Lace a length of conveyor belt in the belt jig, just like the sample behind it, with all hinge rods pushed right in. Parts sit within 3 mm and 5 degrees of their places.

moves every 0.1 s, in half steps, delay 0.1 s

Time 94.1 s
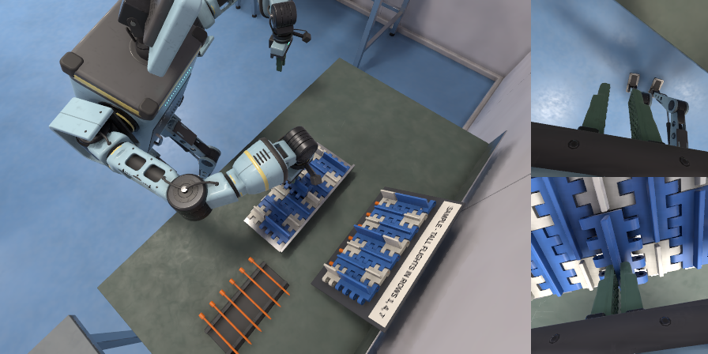C565 R520724352499600500435500424005e452672315 L510715468500600500463499407024e483666540

R500510500
R500510500
R500508500
R500508500
R500508500
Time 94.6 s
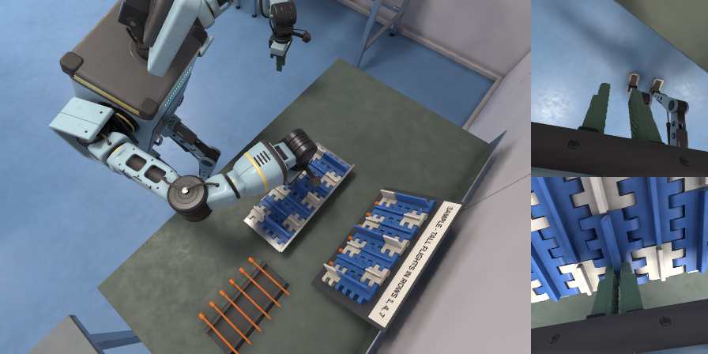C565 R520726352499600500435500424005e452673315 L510715468500600500463499407024e483666540

R500506500
R500504500500500500515
hold
hold
hold
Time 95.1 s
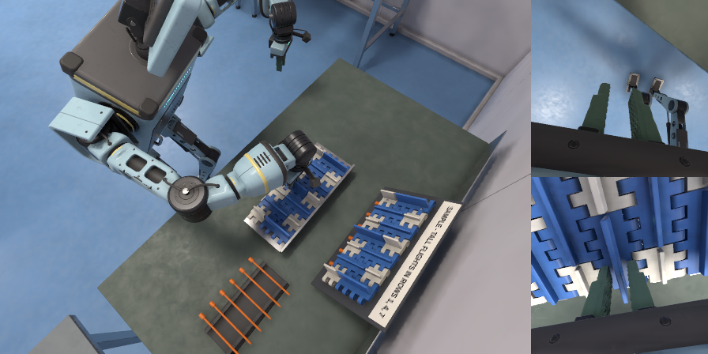C565 R520728352499600500435500424020e452674315 L510715468500600499463499407024e483666540

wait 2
R500482500
R495464496
R484454471
R470458440500500500504
R457474411
